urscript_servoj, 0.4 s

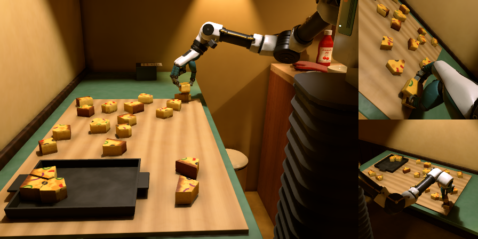R joints 16 51 85 65 -69 -26, 487 -496 96, 0 0 -100, 93 36 0, 37, tips 15 19 125, 23 71 125, 6 71 126, -10 42 57, -22 41 51. Torso joints 422. Base. Camera 371 819 439, 10 -93 -36, -99 -11 1
servoj([0.2862, 0.8867, 1.4760, 1.1394, -1.2079, -0.4611])
rq_move(158)
set_thumb([0.015, 0.019, 0.125])
set_index([0.023, 0.071, 0.125])
set_middle([0.006, 0.071, 0.126])
set_ring([-0.010, 0.042, 0.057])
set_little([-0.022, 0.041, 0.051])
set_torso([0.422])
set_base([0.000, 0.000, 0.0000])

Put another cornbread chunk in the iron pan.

servoj([0.2892, 0.8854, 1.4713, 1.1397, -1.2092, -0.4641])
rq_move(197)
set_thumb([0.016, 0.028, 0.123])
set_index([0.024, 0.067, 0.125])
set_middle([0.006, 0.067, 0.124])
set_ring([-0.011, 0.042, 0.057])
set_little([-0.021, 0.041, 0.052])
set_base([-0.001, -0.004, 0.0283])
